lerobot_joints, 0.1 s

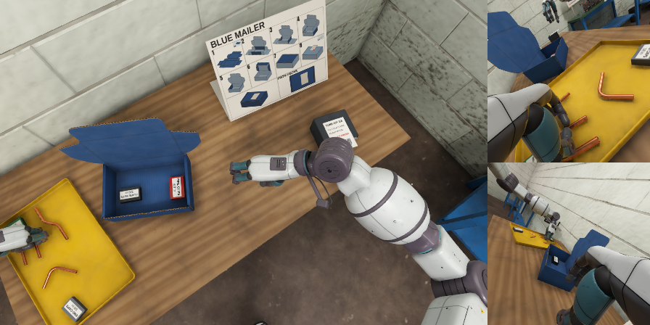R joints 34 58 -7 118 94 -58 -36, 607 -273 173, 18 29 -94, 47 81 34, 59, tips 21 18 153, 30 98 154, 6 98 154. L joints 70 50 -44 67 98 -81 -82, 747 422 5, 0 0 -100, -8 100 0, 0, tips 24 -47 133, 27 -73 135, 9 -54 90. Torso joints 468. Base. Camera 406 -161 978, 30 -13 -94, -41 -91 0
{"right_j1.pos": 33.6, "right_j2.pos": 58.2, "right_j3.pos": -6.7, "right_j4.pos": 117.8, "right_j5.pos": 94.0, "right_j6.pos": -58.5, "right_j7.pos": -35.9, "right_grip.pos": 50, "right_thumb_x.pos": 20.9, "right_thumb_y.pos": 18.3, "right_thumb_z.pos": 153.0, "right_index_x.pos": 29.8, "right_index_y.pos": 97.7, "right_index_z.pos": 154.3, "right_middle_x.pos": 5.6, "right_middle_y.pos": 98.2, "right_middle_z.pos": 154.2, "left_j1.pos": 70.0, "left_j2.pos": 49.7, "left_j3.pos": -43.9, "left_j4.pos": 67.3, "left_j5.pos": 98.4, "left_j6.pos": -81.2, "left_j7.pos": -82.3, "left_grip.pos": 0, "left_thumb_x.pos": 24.0, "left_thumb_y.pos": -47.2, "left_thumb_z.pos": 132.8, "left_index_x.pos": 27.2, "left_index_y.pos": -73.4, "left_index_z.pos": 134.7, "left_middle_x.pos": 8.6, "left_middle_y.pos": -53.6, "left_middle_z.pos": 89.8, "t1.pos": 468.2, "forward.pos": 0.0, "left.pos": 0.0, "turn_left.pos": 0.0}

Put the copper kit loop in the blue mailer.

{"right_j1.pos": 33.6, "right_j2.pos": 58.2, "right_j3.pos": -6.7, "right_j4.pos": 117.8, "right_j5.pos": 94.0, "right_j6.pos": -58.5, "right_j7.pos": -35.8, "right_grip.pos": 50, "right_thumb_x.pos": 21.0, "right_thumb_y.pos": 18.9, "right_thumb_z.pos": 153.1, "right_index_x.pos": 29.7, "right_index_y.pos": 97.9, "right_index_z.pos": 154.3, "right_middle_x.pos": 5.6, "right_middle_y.pos": 98.3, "right_middle_z.pos": 154.2, "left_j1.pos": 70.0, "left_j2.pos": 49.7, "left_j3.pos": -43.9, "left_j4.pos": 67.3, "left_j5.pos": 98.5, "left_j6.pos": -81.2, "left_j7.pos": -82.4, "left_grip.pos": 0, "left_thumb_x.pos": 24.0, "left_thumb_y.pos": -43.2, "left_thumb_z.pos": 132.9, "left_index_x.pos": 26.2, "left_index_y.pos": -77.4, "left_index_z.pos": 134.7, "left_middle_x.pos": 8.6, "left_middle_y.pos": -53.6, "left_middle_z.pos": 89.7, "t1.pos": 468.2, "forward.pos": 0.0, "left.pos": 0.0, "turn_left.pos": 0.0}
